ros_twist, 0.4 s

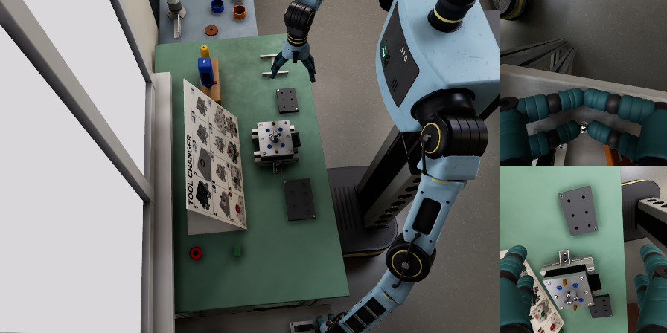R 301 -233 1031, 3 13 -99, -98 20 0, 112, tips 19 -66 131, 19 66 131, -19 66 131, -19 -66 131. L 268 567 761, 0 0 -100, -19 98 0, 0, tips 19 6 108, 19 -6 108, -19 -11 109, -19 12 109. Base. Camera 482 577 2106, -1 -41 -91, -100 8 -2

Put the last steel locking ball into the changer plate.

right_twist: {linear: {x: 0.000, y: 0.000, z: 0.000}, angular: {x: 0.00, y: 0.00, z: 0.00}}
right_gripper: {position: 0.112}
right_thumb: {thumb_x: 0.000, thumb_y: 0.000, thumb_z: 0.000}
right_index: {index_x: 0.000, index_y: 0.000, index_z: 0.000}
right_middle: {middle_x: 0.000, middle_y: 0.000, middle_z: 0.000}
right_ring: {ring_x: 0.000, ring_y: 0.000, ring_z: 0.000}
left_twist: {linear: {x: -0.004, y: 0.000, z: 0.026}, angular: {x: 0.00, y: 0.00, z: 0.00}}
left_gripper: {position: 0.000}
left_thumb: {thumb_x: 0.000, thumb_y: 0.000, thumb_z: 0.000}
left_index: {index_x: 0.000, index_y: 0.000, index_z: 0.000}
left_middle: {middle_x: 0.000, middle_y: 0.000, middle_z: 0.000}
left_ring: {ring_x: 0.000, ring_y: 0.000, ring_z: 0.000}
cmd_vel: {linear: {x: 0.000, y: 0.000}, angular: {z: 0.000}}
